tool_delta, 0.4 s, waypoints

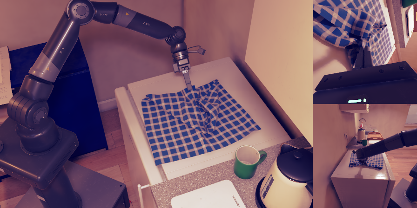R 87 1112 1109, 24 67 -70, 1 -72 -69, 2. Camera 2038, -3 74 68, 100 5 0

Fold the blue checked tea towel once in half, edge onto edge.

R495524477513497491498
